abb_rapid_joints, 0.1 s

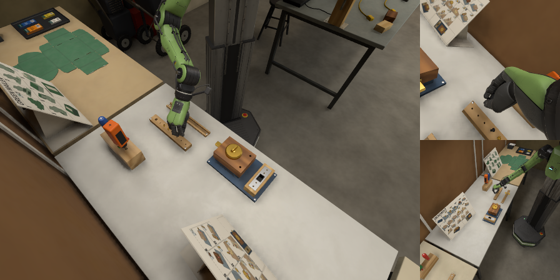R joints -10 34 97 -61 58, 424 -425 108, 4 -4 -100, 72 -69 6, 1, tips 15 39 124, 24 54 126, 6 55 125, -10 42 62. Torso joints 932. Base. Camera 923 -481 806, -51 18 -84, 32 95 1
MoveAbsJ [-10.3,33.9,97.3,-60.8,58.0], vmax, fine, tool0;
g_MoveTo 1.0;
Set_thumb [15.5,38.7,123.9];
Set_index [23.5,54.4,125.6];
Set_middle [6.4,55.0,125.2];
Set_ring [-10.3,41.5,61.5];
Set_torso [932.0];
Set_base [0.0,0.0,0.0];

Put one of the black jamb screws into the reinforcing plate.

MoveAbsJ [-4.6,31.4,97.0,-63.7,52.5], vmax, fine, tool0;
g_MoveTo 0.0;
Set_thumb [15.3,41.7,123.1];
Set_index [22.9,51.8,124.7];
Set_middle [6.3,54.0,124.4];
Set_ring [-10.2,41.5,61.5];
Set_base [-0.1,0.0,0.0];
